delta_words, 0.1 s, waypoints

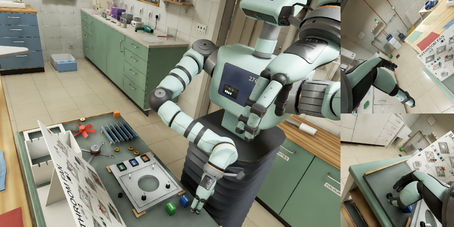R 186 619 472, 0 100 0, -63 0 -78, 24, tips 12 21 104, 18 58 105, 3 58 105. L 152 144 262, 0 100 0, 76 0 65, 81, tips 13 10 103, 18 -89 104, 3 -90 105. Base. Camera 1512, 7 51 86, 99 -14 0

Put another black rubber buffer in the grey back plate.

R left 1 down 12 away 1 tipaway 0 open 6t500497500i500503500m501502500 L right 0 tipaway 0 B500501500
